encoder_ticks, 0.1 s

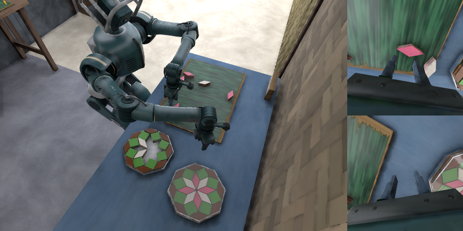R joints 103 33 -108 57 -75 87 -16, 602 -290 63, 0 0 -100, 61 -79 0, 41. L joints 101 -4 -94 85 -78 86 83, 384 -109 64, 0 0 -100, -8 -100 0, 41. Torso joints 254. Base. Camera 664 -771 902, -23 55 -80, 92 39 0
3216,2423,822,2692,1191,3039,1864,41,3202,2007,977,3015,1158,3028,2994,41,254,0,0,2048

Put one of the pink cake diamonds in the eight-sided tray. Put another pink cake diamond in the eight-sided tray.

3217,2425,822,2694,1190,3038,1864,41,3202,2006,977,3014,1158,3029,2994,41,254,-1,25,2126
